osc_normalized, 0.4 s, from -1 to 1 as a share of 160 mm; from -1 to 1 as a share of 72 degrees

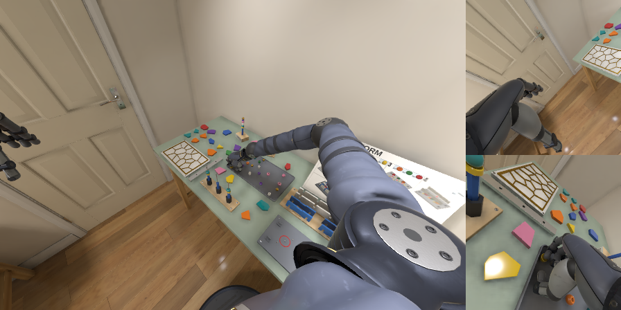R 615 -346 8, 0 0 -100, 97 25 0, 14, tips 17 27 106, 17 68 108, 7 44 74, -10 40 66, -22 39 60. L 549 217 439, 0 0 -100, -100 0 0, 96, tips 15 12 123, 21 -106 124, 4 -106 125, -13 -107 122, -28 -104 102. Base. Head -31 44. Camera 121 -42 664, 62 -37 -69, -51 -86 0

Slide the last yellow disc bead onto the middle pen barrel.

[-0.098, -0.059, -0.004, 0.000, 0.000, 0.000, 0.71, 0.000, 0.000, 0.000, 0.002, -0.008, -0.002, 0.000, 0.000, 0.000, 0.000, 0.000, 0.000, 0.000, 0.000, 0.000, 0.000, 0.000, 0.000, 0.000, 0.000, 0.000, -1.00, 0.000, 0.000, 0.000, 0.000, 0.000, 0.000, 0.000, 0.000, 0.000, 0.000, 0.000, 0.000, 0.000, 0.000, 0.000, 0.000, 0.000, 0.000, 0.000, 0.000]
